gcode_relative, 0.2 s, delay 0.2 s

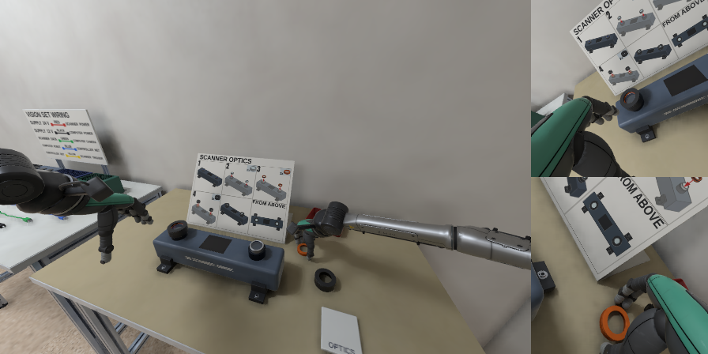R 620 -69 15, 0 0 -100, 94 34 0, 57, tips 15 11 124, 23 82 125, 7 83 125, -10 41 66, -22 39 59. L 442 354 193, 0 0 -100, -100 0 0, 96, tips 15 12 123, 21 -106 124, 4 -106 125, -13 -107 122, -28 -104 102. Base. Camera 159 9 476, 91 10 -40, 10 -100 -1

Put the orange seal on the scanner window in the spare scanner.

T1 G91 G1 X0.0 Y0.0 Z0.0 A0.0 B0.0 C0.0 S42.6
T1 M100 (thumb) 0.1 3.4 0.0
T1 M100 (index) 0.0 -3.2 0.0
T1 M100 (middle) 0.0 -3.2 0.0
